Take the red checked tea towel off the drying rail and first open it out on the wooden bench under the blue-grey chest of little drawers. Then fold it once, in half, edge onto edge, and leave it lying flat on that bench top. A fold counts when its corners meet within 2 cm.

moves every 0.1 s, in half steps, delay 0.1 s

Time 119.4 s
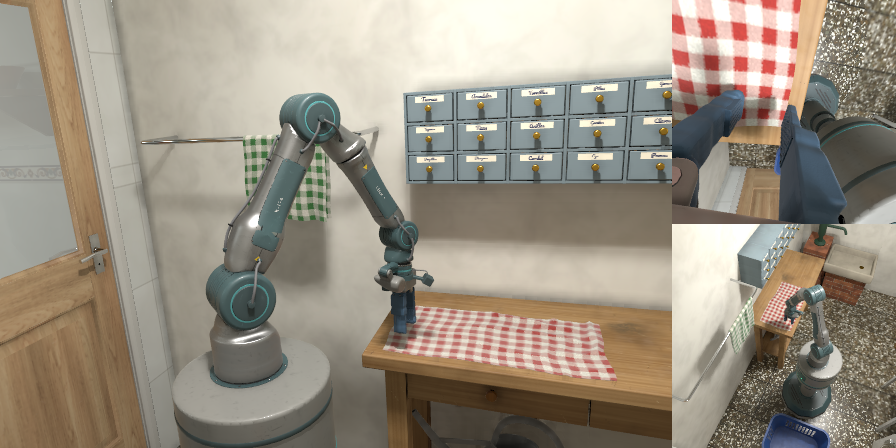C514 R528652546497600491453490412049e483509524

R476504501500492504500
R492500498
hold
hold
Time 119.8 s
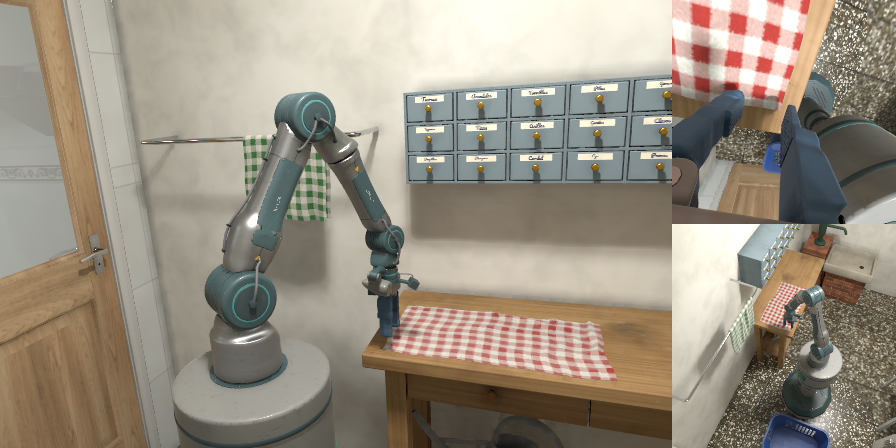C514 R522654547496599490461489409049e481509525

hold
hold
R500498498
hold
R500498498
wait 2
R498510496
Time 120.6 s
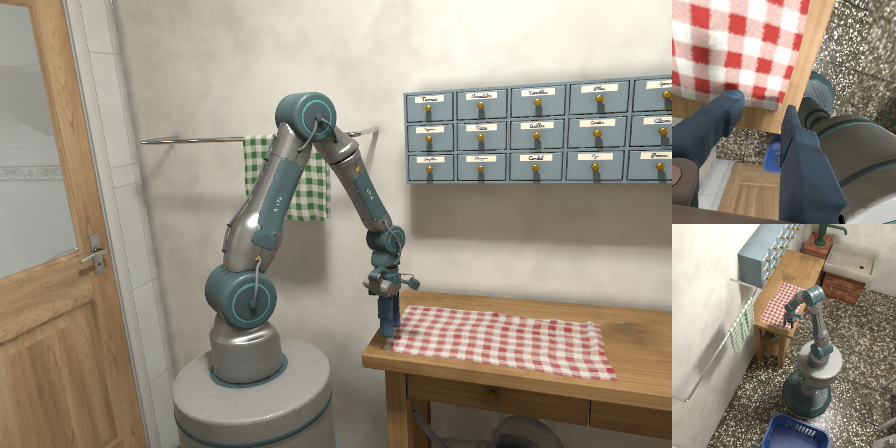C514 R522654546496599490460489409049e482509525

R496526496500500500503
R494542496500500500503
R494548496500500500503
R496538496
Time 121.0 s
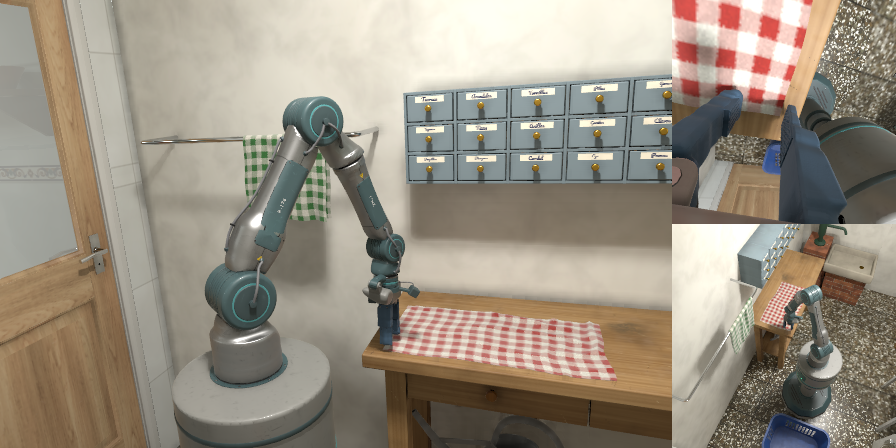C514 R521660546495599490460489409052e485512527

R498522498500500498492
R500508498502500498500
R498506496500500500492
R498504494496500502500
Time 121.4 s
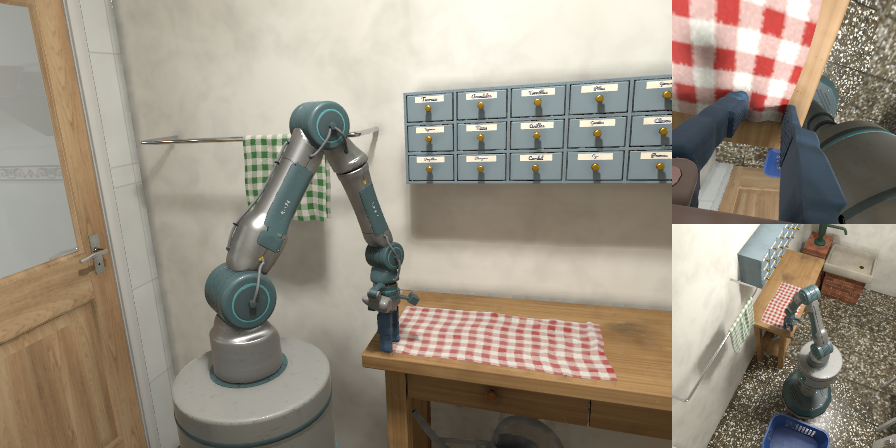C514 R521664546497600492460491409040e489514530

R498502496492500502492
R498504496492500504500
R498502496490500504493
R498502496488500505500
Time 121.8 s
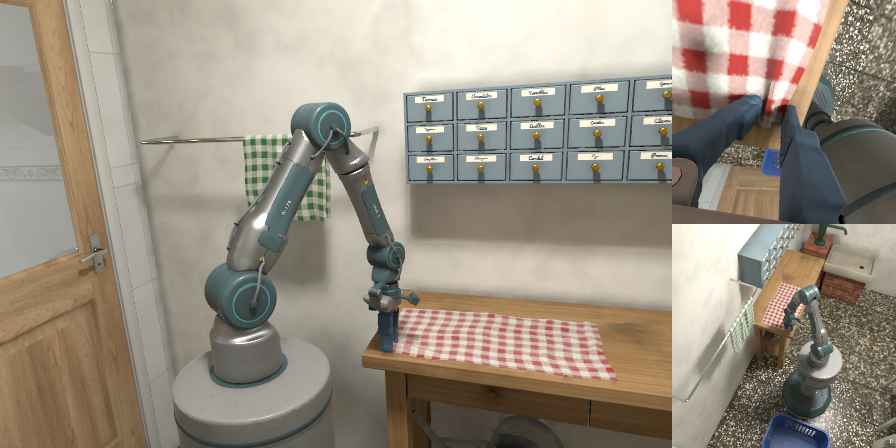C514 R521664546495599488460487409025e489515531

R498502496488500505492
R498502498486500507500
R498502498486500507494
R498502498486500507500
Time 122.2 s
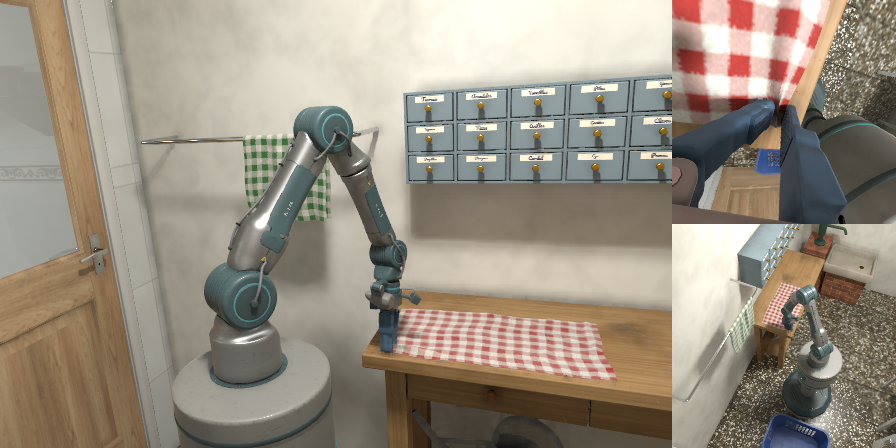C514 R521664546491597478461477411010e491517534

R498502496486500507493
R498502498488500507500
R498502498490500506500
R498502496494500504500
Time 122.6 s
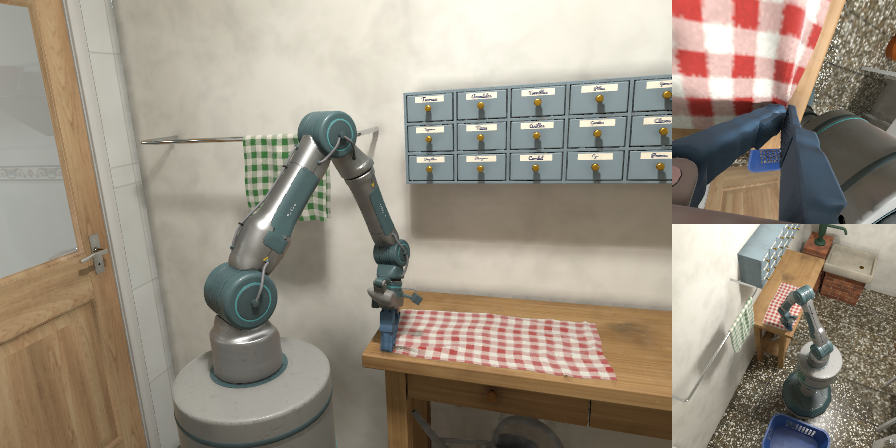C514 R521664546487594469462467413001e492520538

hold
R498502498500500500500
hold
hold
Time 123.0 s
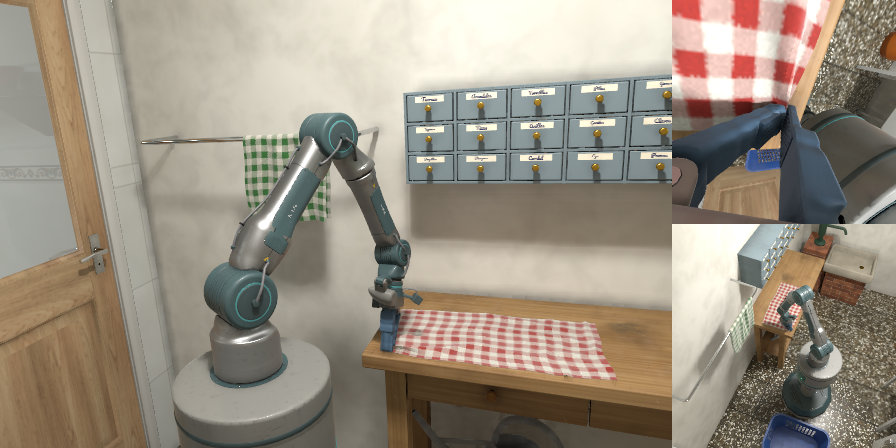C514 R521664546486594467463465414001e493521539

hold
R500490504502500498500
R503474512506500494500
R507446526509498486500
R512424539513498479500
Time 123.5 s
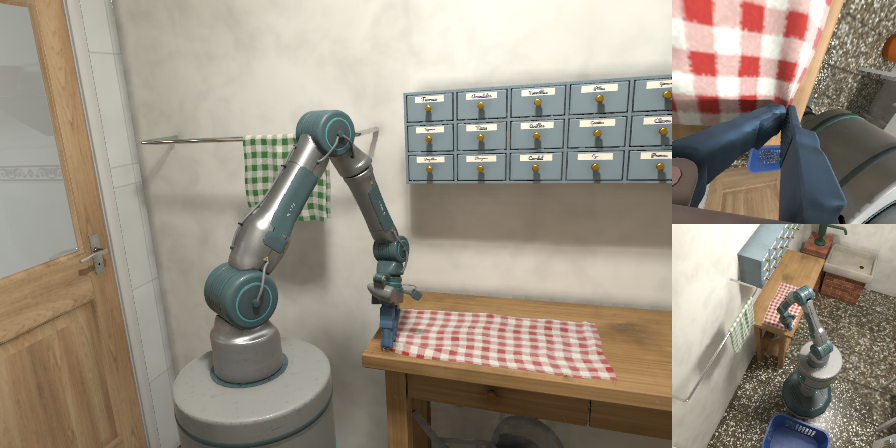C514 R522661548489595469462468413001e491519538

R519420559515498477500
R526430577517496475500
R534446590515496473500
R537462598513498473500
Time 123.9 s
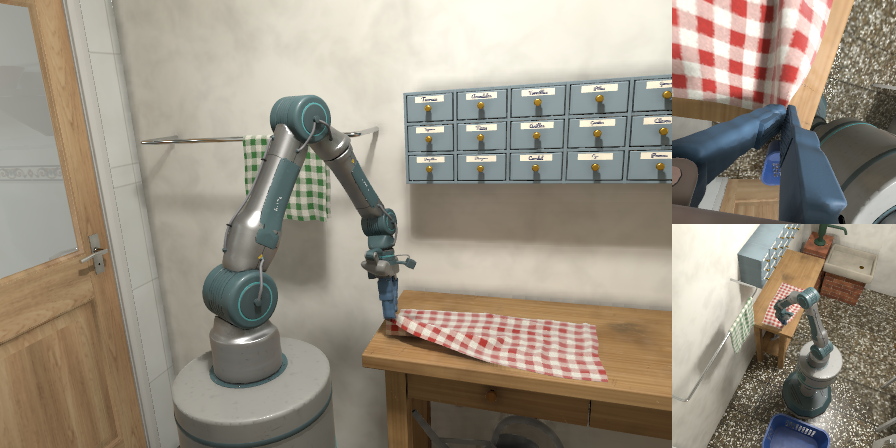C514 R527646562507598480460484410001e478510533

R537486600511498477500
R535510596509498482500
R534530588505498486500
R532538579501498488500
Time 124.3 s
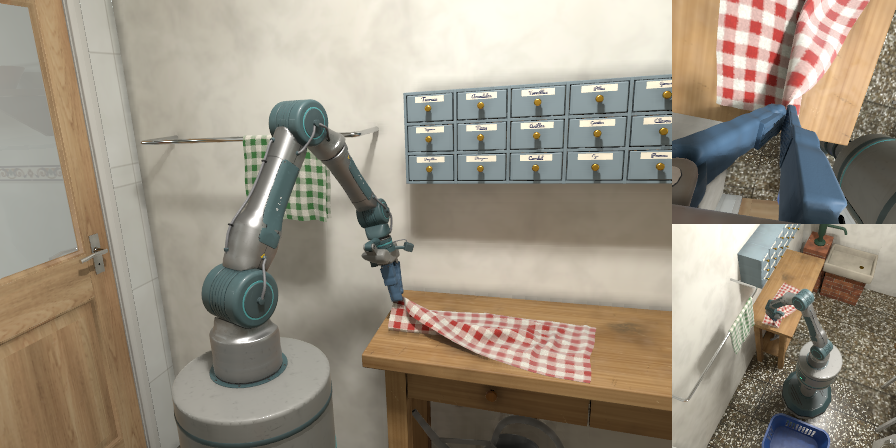C514 R534645583522596486459496409001e477513540

R523534557500498492500
R514522533502500494500
R505508512
R500500502
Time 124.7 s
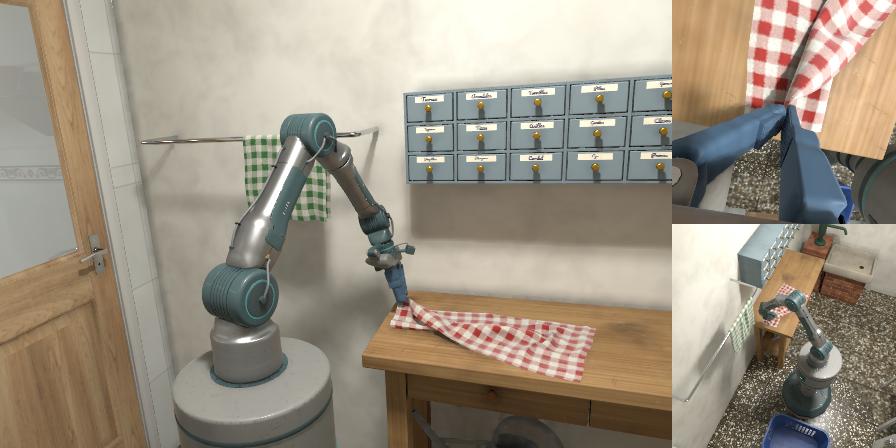C514 R539651594527595486459498409001e481521551

R500498498
hold
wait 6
R498506502498500506500
R498518506495498512500
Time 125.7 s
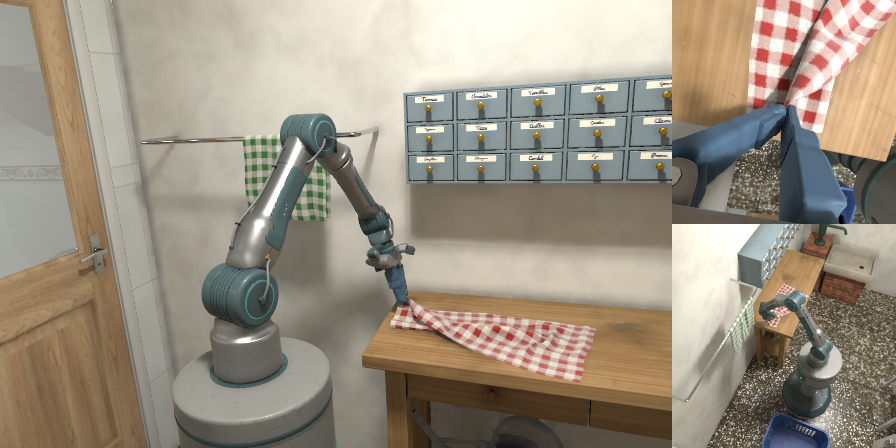C514 R539652595528595486460499409001e481521551

R499534514493498522500
R497542518491500530500
R497536516493500526500
R496524510497498518500
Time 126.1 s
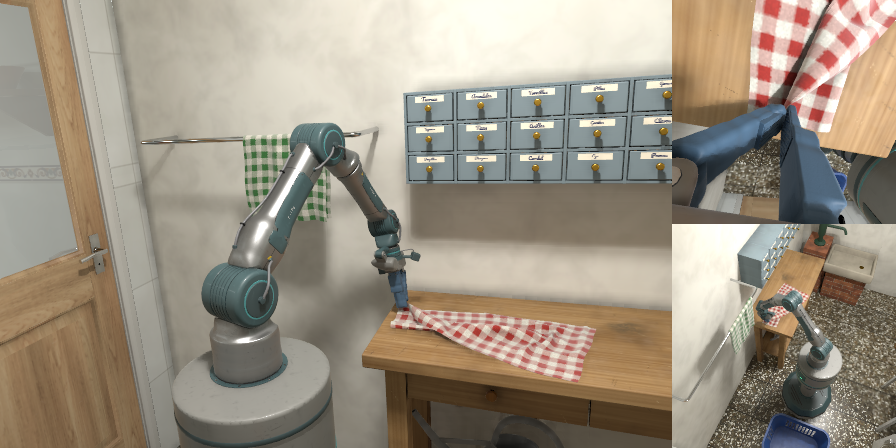C514 R539658598513597481461488409001e487528556

R494510502
R496502500500500504500
hold
hold
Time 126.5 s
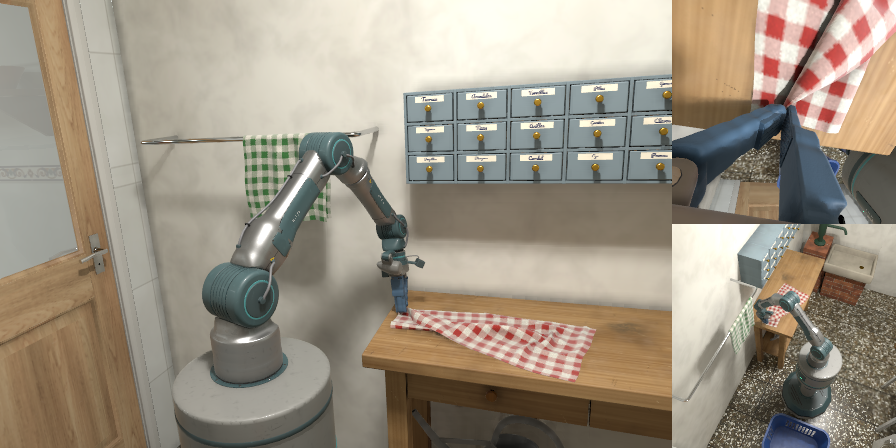C514 R538662599505598480463483409001e491533559

hold
R500496496500500498510
R500496496500500498507
hold
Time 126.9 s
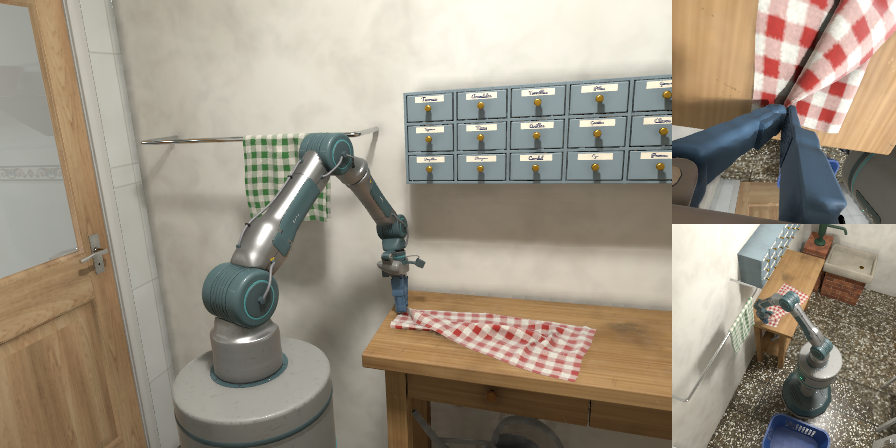C514 R538662599505598479463483409004e491533559

hold
hold
hold
R500498498502500500513
hold
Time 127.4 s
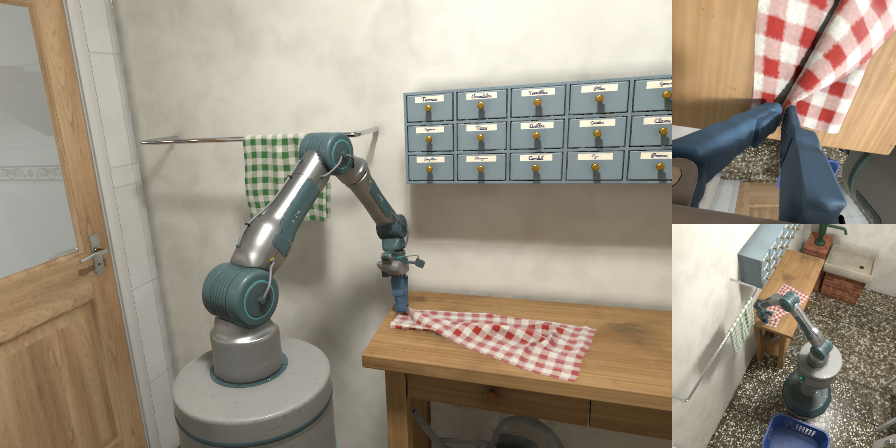C514 R538662599505598479463483409005e491533559

hold
hold
R498496498500500500506
hold
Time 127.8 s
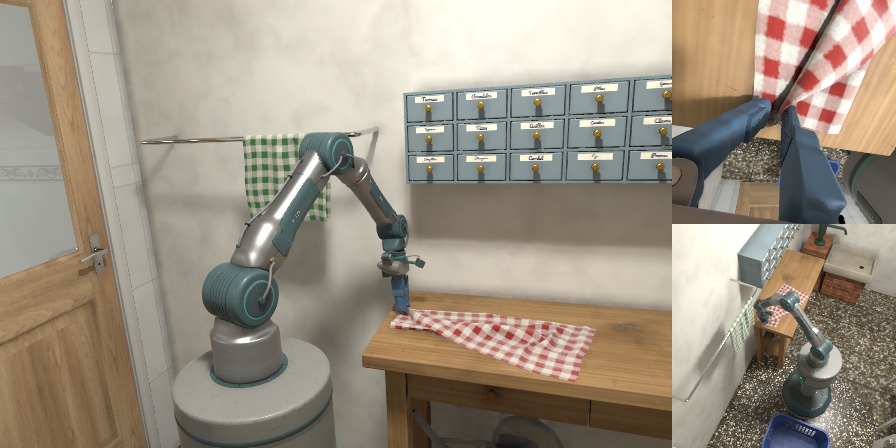C514 R538662599505598480463483409018e491533559

R498492498
R500480500
R506466498
R517450485
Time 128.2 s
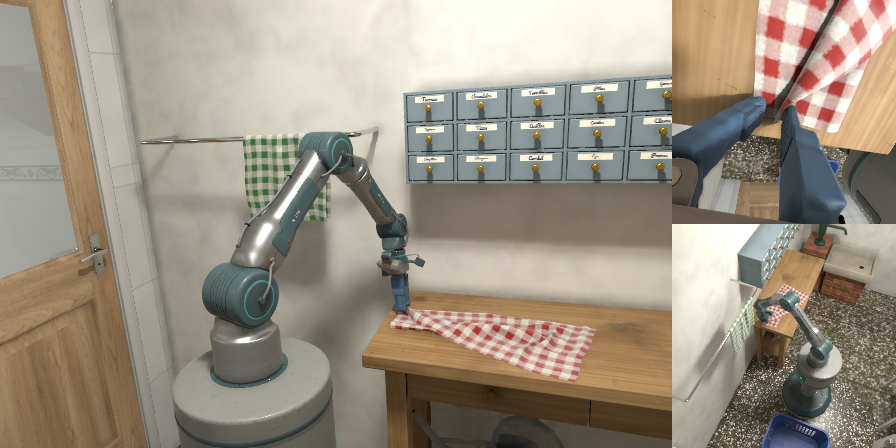C514 R538660600505598480463483409024e490532558

R532446464504502498500
R551454437506502498500
R566464419508502496500
R572468410508500496500
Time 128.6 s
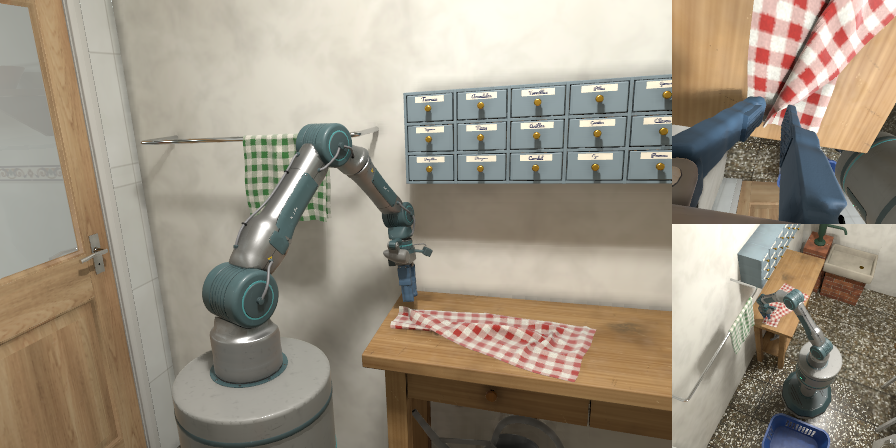C514 R545651593506598482462486409024e490526551

R570468410508500494500
R568470413508502494500
R568470413508502496500
R570474410506502496500
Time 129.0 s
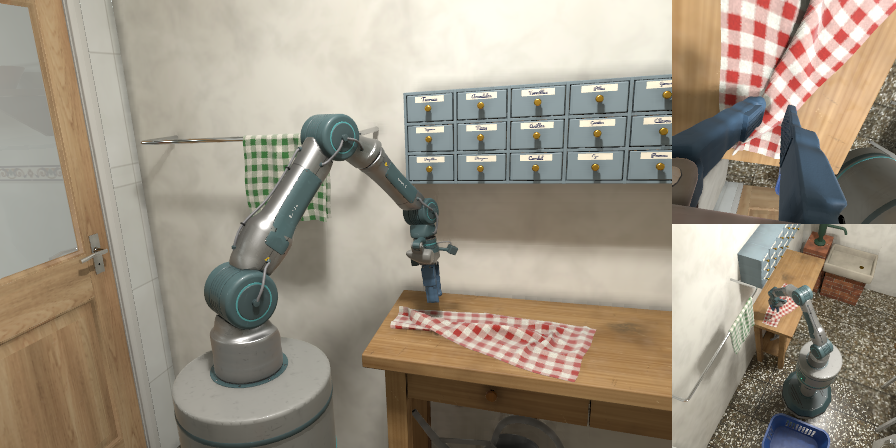C514 R560645575509599489461493408024e494521538

R572478410506502496500
R572484412506502496503
R574488412504504498507
R574492414502504498500
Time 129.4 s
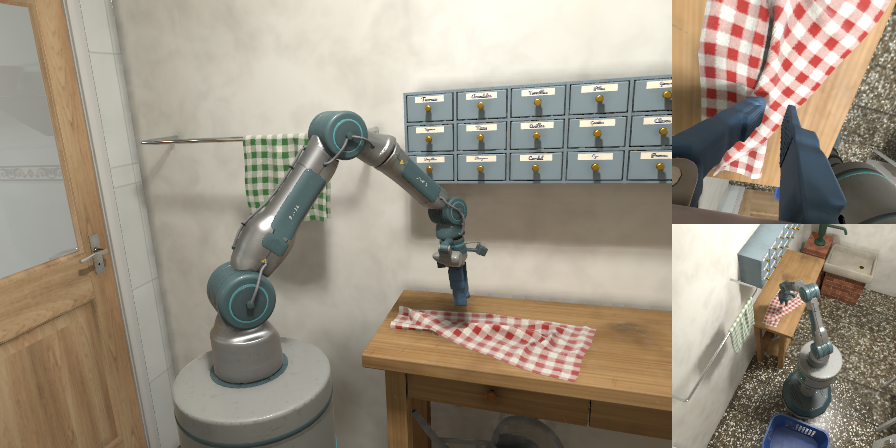C514 R576640557511599494460499408024e499520527

R576498414502504500510
R576504414502504500500
R576506414500506500505
R576506414500506500500
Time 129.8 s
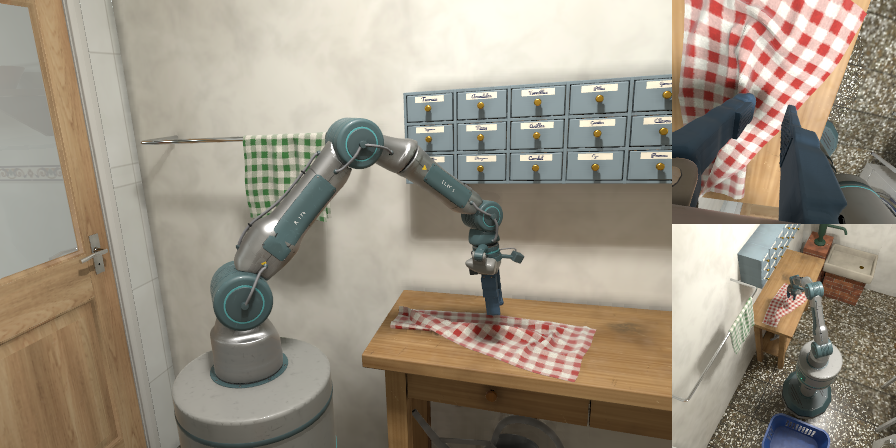C514 R592640539511599496457501410036e508525519

R576508414500506500504
R576508414500504500500
R572508418500504500504
R568506425500504500500
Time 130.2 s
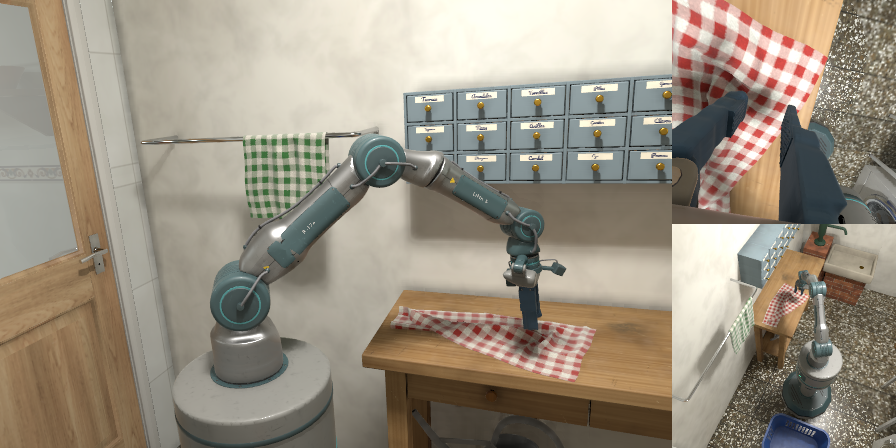C514 R609642521509600496454501411045e519534511

R557506435500504500500
R540504454500504500500
R521500475
R508496492
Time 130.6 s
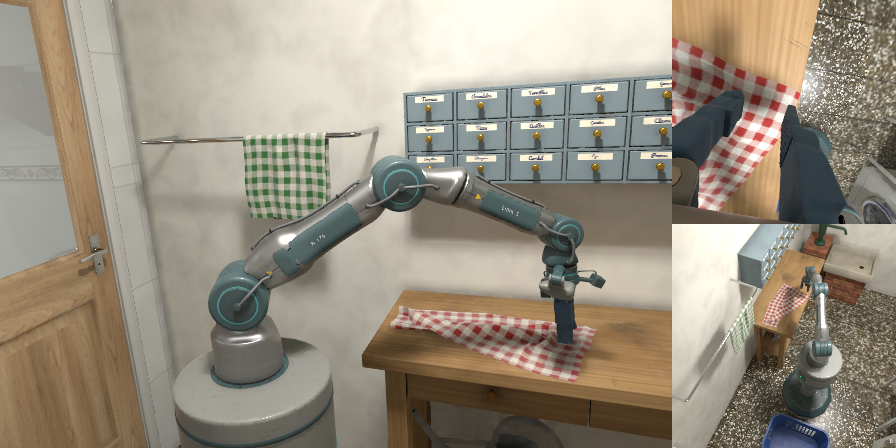C514 R621644507507600497451501413049e527545504

R500498498500500498503
R498498500500500498503
hold
hold
